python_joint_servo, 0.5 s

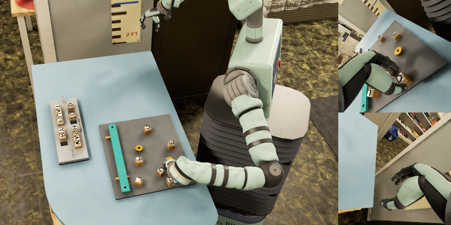R joints 93 70 -70 118 90 -91 101, 542 -171 163, 0 1 -100, 100 0 0, 47, tips 12 10 104, 17 70 105, 4 69 105. L joints -39 50 53 115 137 -100 -36, 215 501 47, 0 0 -100, -64 77 0, 34, tips 13 -16 105, 18 -63 105, 3 -63 105. Torso joints 179. Base. Camera 41 1379 1308, 16 -67 -72, -95 -31 8
right.servo_j([1.625, 1.219, -1.222, 2.053, 1.566, -1.580, 1.756])
right.gripper.move(0.047)
right.move_thumb(0.012, 0.010, 0.104)
right.move_index(0.017, 0.070, 0.105)
right.move_middle(0.004, 0.069, 0.105)
left.servo_j([-0.688, 0.877, 0.927, 2.006, 2.389, -1.746, -0.636])
left.gripper.move(0.034)
left.move_thumb(0.013, -0.016, 0.105)
left.move_index(0.018, -0.063, 0.105)
left.move_middle(0.003, -0.063, 0.105)
torso.move(0.179)
base.move(0.000, 0.000, 0.000)

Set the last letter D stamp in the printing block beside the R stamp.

right.move_index(0.017, 0.069, 0.105)
left.servo_j([-0.668, 0.862, 0.897, 1.994, 2.357, -1.739, -0.654])
base.move(0.000, 0.000, -0.001)
